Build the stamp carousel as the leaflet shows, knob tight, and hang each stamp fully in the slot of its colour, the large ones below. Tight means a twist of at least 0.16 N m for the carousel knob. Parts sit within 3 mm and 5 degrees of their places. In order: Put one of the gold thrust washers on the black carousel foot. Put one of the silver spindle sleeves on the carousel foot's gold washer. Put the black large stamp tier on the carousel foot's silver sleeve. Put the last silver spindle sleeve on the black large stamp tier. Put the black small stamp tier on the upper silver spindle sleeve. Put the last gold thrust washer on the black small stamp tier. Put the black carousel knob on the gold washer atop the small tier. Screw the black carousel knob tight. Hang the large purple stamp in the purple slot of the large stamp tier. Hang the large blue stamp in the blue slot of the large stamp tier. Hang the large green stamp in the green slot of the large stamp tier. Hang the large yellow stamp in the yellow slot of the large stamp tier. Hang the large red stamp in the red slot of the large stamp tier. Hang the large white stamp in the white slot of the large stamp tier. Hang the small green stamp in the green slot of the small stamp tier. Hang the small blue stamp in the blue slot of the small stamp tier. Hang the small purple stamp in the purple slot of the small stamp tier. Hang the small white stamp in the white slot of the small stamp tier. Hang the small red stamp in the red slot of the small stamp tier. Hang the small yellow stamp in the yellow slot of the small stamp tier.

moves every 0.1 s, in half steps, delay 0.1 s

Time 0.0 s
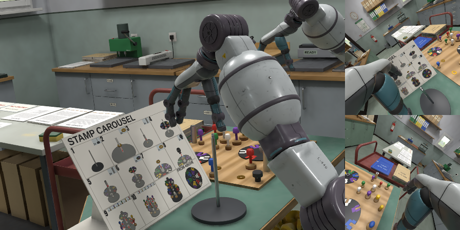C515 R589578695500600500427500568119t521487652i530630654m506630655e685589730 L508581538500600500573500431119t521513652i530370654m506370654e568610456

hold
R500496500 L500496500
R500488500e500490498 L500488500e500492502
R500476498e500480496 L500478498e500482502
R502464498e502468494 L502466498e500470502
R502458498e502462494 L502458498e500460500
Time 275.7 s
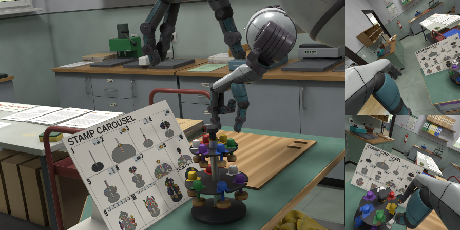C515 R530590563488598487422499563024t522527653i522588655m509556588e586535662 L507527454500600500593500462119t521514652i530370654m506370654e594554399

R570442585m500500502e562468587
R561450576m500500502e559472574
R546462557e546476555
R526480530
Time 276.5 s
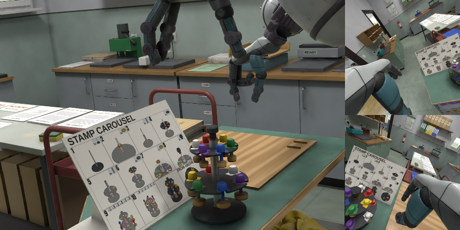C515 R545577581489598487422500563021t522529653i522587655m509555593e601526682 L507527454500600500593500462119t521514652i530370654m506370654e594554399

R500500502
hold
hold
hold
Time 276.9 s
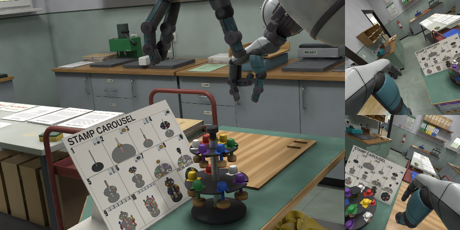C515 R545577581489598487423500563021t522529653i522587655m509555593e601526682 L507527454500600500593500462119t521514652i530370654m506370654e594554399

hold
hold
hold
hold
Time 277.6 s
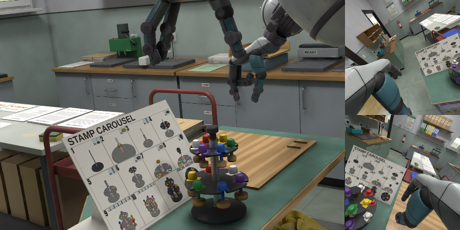C515 R544577581489599487423500563021t522529653i522587655m509555593e601526682 L507527454500600500593500462119t521514652i530370654m506370654e594554399

done
